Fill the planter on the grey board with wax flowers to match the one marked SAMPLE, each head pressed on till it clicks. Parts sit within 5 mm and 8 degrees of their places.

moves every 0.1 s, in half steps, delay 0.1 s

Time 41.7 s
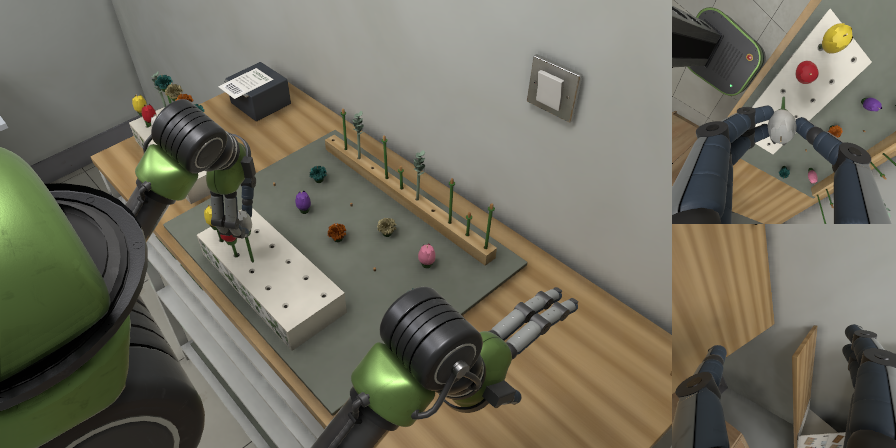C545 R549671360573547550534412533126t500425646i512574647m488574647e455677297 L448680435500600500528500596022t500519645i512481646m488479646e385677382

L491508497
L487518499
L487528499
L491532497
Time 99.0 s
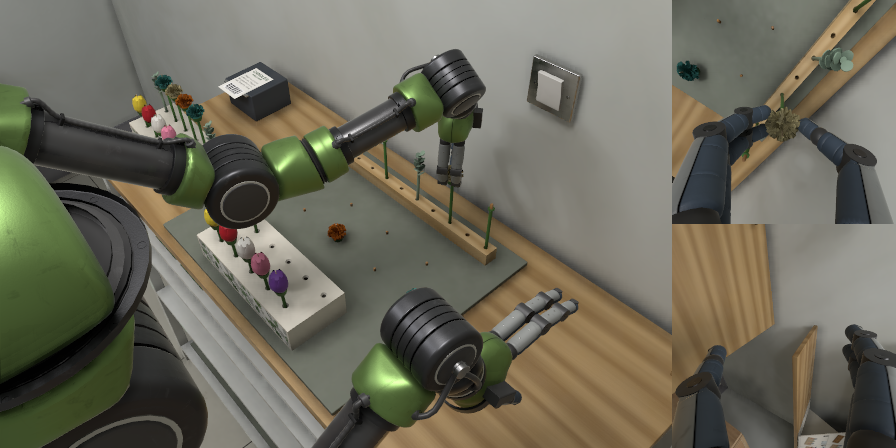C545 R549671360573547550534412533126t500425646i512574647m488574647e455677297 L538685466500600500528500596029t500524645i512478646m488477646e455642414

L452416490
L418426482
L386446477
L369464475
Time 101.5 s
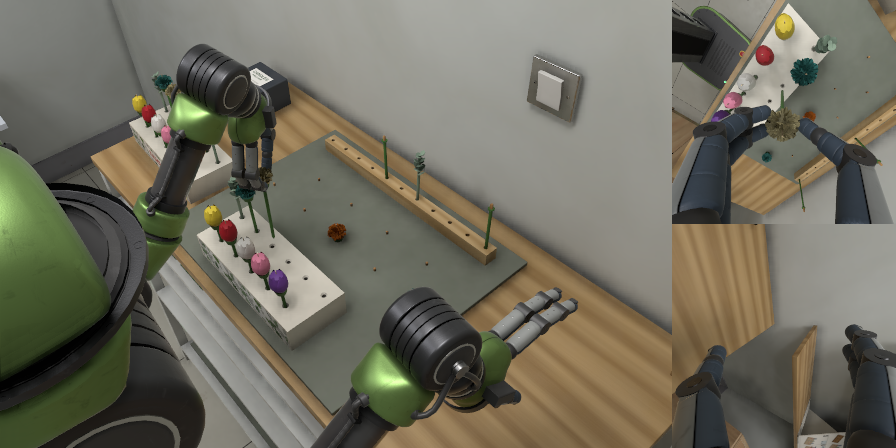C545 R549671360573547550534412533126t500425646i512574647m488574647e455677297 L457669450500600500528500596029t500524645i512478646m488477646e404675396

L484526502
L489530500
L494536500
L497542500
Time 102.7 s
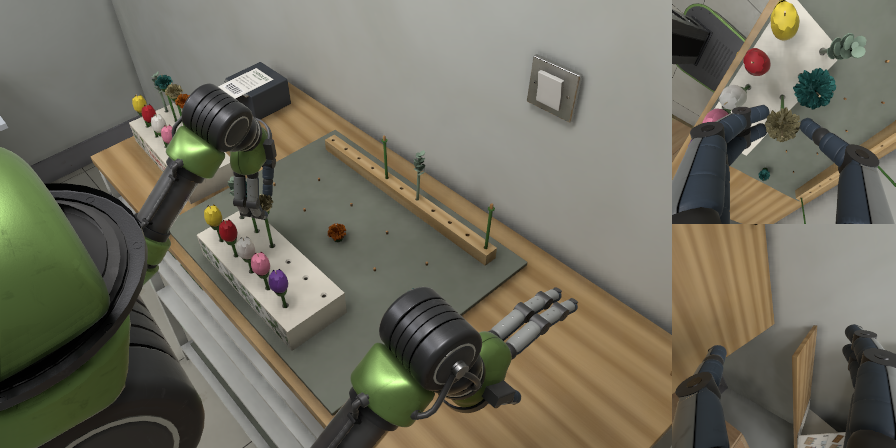C545 R549671360573547550534412533126t500425646i512574647m488574647e455677297 L455685450500600500528500596036t500527645i512475646m488473646e393676388

hold
hold
hold
L499480499t500501501
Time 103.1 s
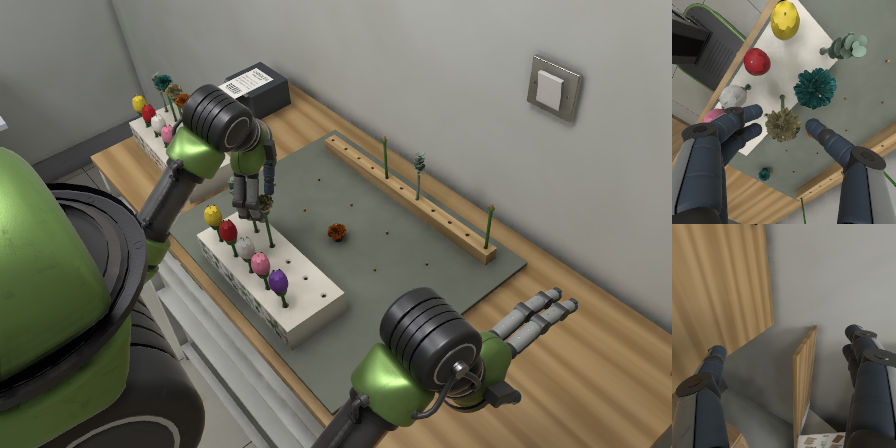C545 R549671360573547550534412533126t500425646i512574647m488574647e455677297 L455685450500600500528500596048t500533645i512468646m488468647e393676388

L500458500
L511426505
L526414514
L554446527
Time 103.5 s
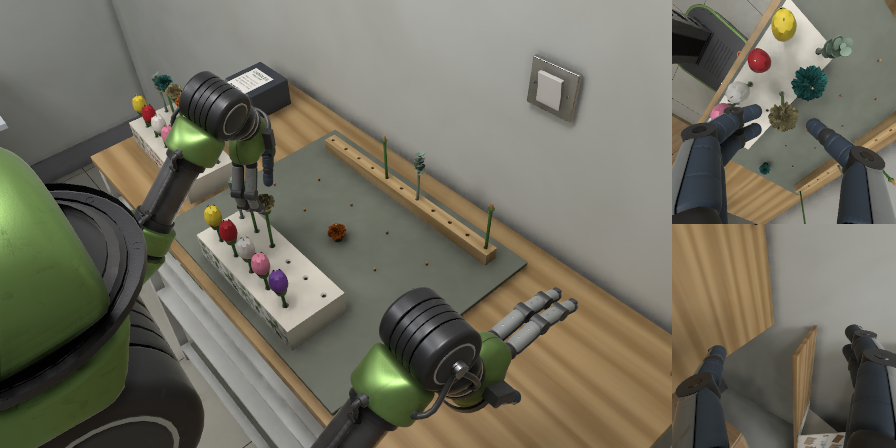C545 R549671360573547550534412533126t500425646i512574647m488574647e455677297 L456676451500600500528500596049t500534646i512468646m488468647e399676393

L580496541
L594548546
L596580547
L589602543
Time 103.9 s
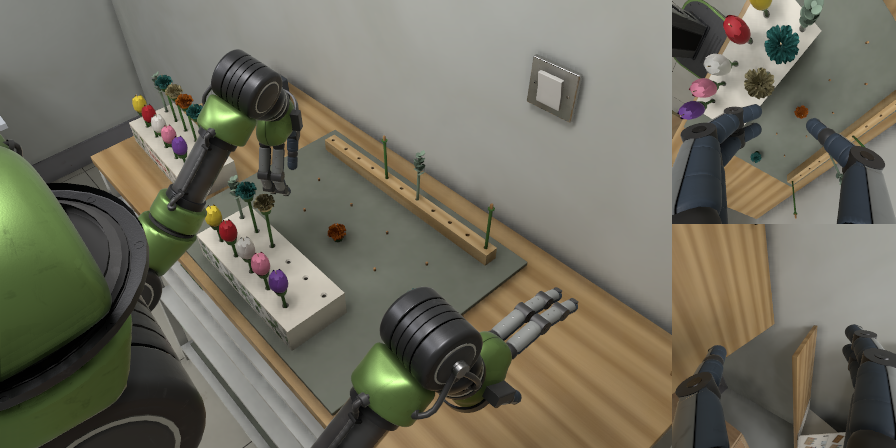C545 R549671360573547550534412533126t500425646i512574647m488574647e455677297 L470679458499600500528501596049t500534646i512468646m488468647e409673399

L579614539
L564622531
L550624523
L533608515
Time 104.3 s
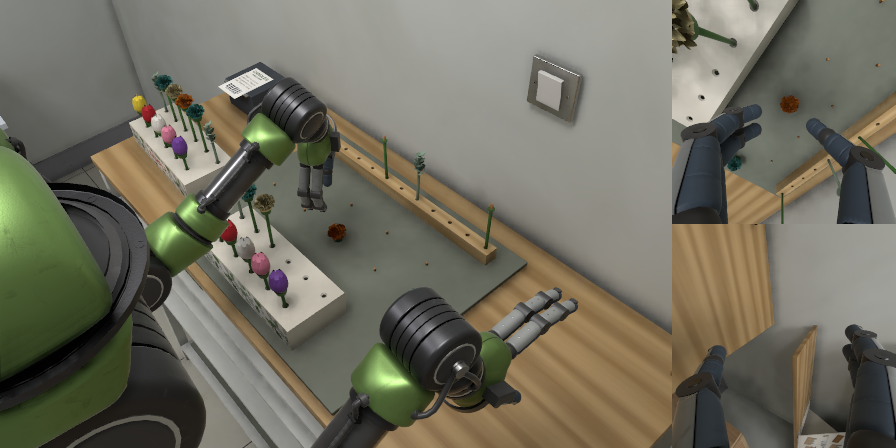C545 R549671360573547550534412533126t500425646i512574647m488574647e455677297 L482698464499600499528501596049t500534646i512468646m488468647e411672401

L517584508
L506552503
hold
hold
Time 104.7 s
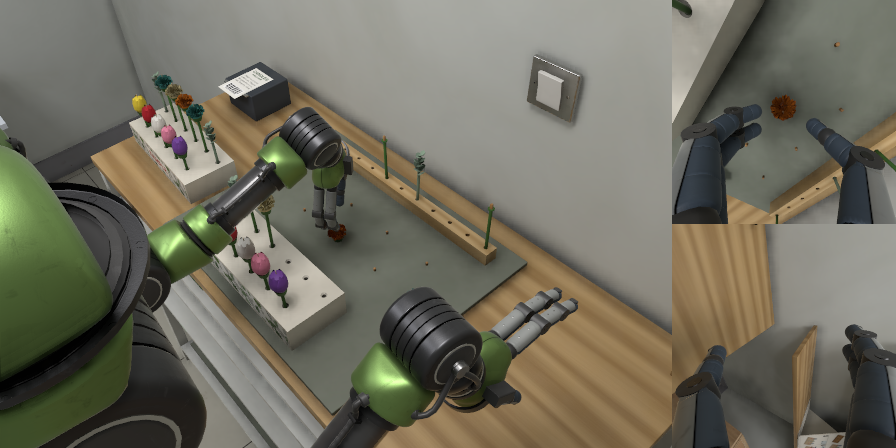C545 R549671360573547550534412533126t500425646i512574647m488574647e455677297 L484708465500600500528500596049t500534646i512468646m488468647e410673400

hold
hold
L499500499
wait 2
L499514499
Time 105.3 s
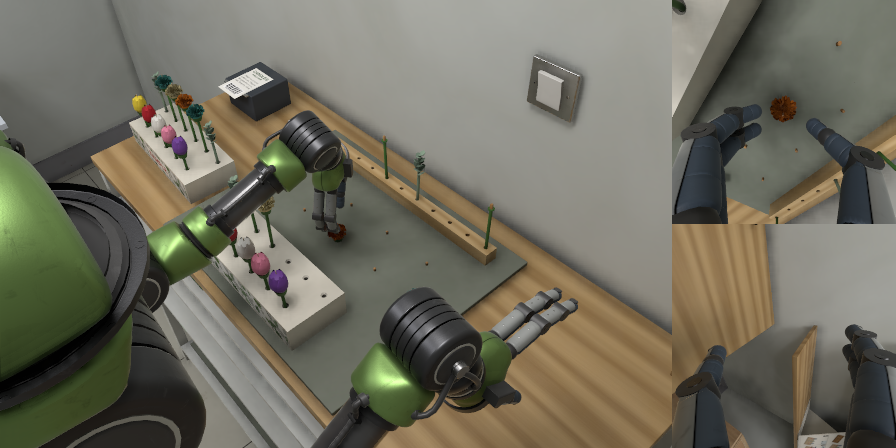C545 R549671360573547550534412533126t500425646i512574647m488574647e455677297 L484709465500600500528500596049t500534646i512468646m488468647e410673400

L500528500
L500542500
L500544500
L499540499
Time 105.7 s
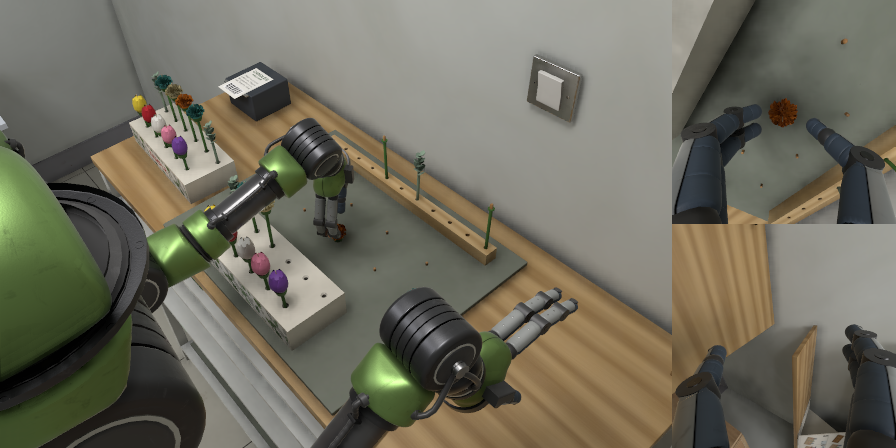C545 R549671360573547550534412533126t500425646i512574647m488574647e455677297 L484714465500600500528500596049t500534646i512468646m488468647e410673399

L499532499t500495500i500504500m500504500
L499522499i500505500m500505500
L499514499t500494500
Lt500494500i500505500m500505500
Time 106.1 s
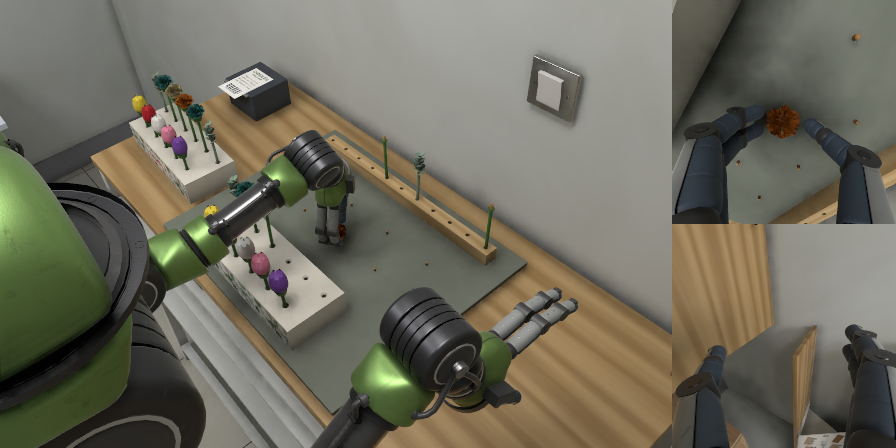C545 R549671360573547550534412533126t500425646i512574647m488574647e455677297 L484719465500600500528500596040t500529646i512472646m488471647e409673399

Lt500494500i500504500m500505500
Lt500494500i500504500m500505500
Lt500494499i500504500m500505500
Lt500498499i500500501m500501500
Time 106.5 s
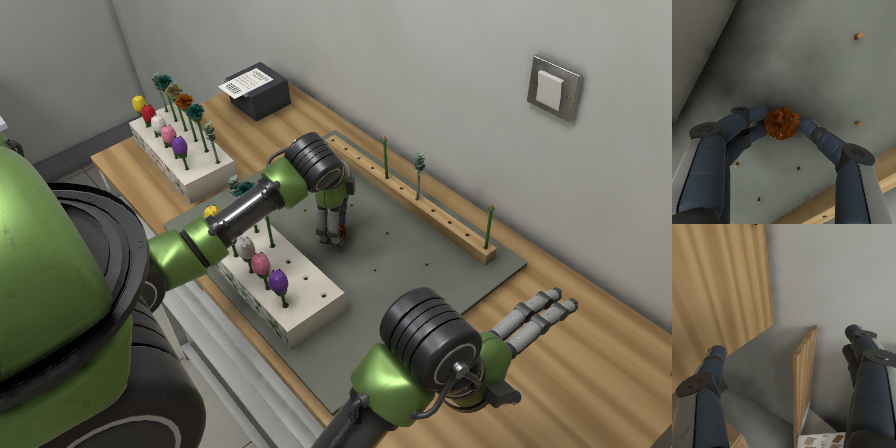C545 R549671360573547550534412533126t500425646i512574647m488574647e455677297 L484719465500600500528500596032t500524646i512475647m488475647e409673399

Lt500493498i500504499m500505499
L497488500t500488496i500509497m500509497
L499470501t500484494i500513496m500513496
L506444511
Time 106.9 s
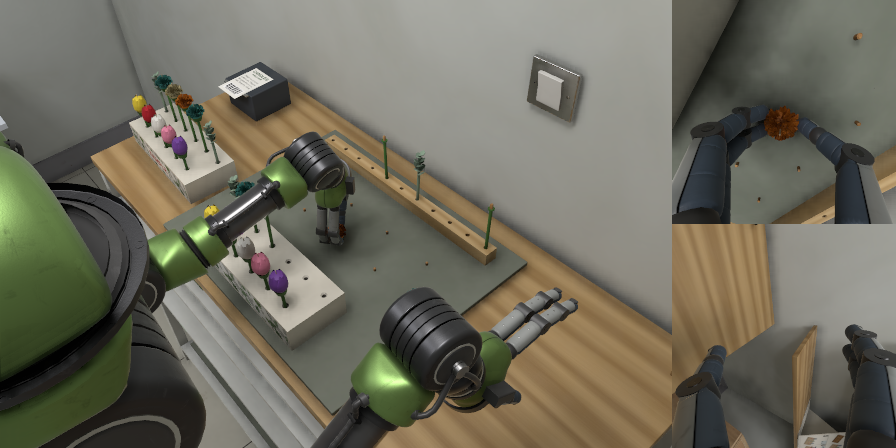C545 R549671360573547550534412533126t500425646i512574647m488574647e455677297 L484718465500600500528500596030t500522645i512476646m488476647e409673399

L520420528t500485495m500513496
L536404549
L548398565
L556400578
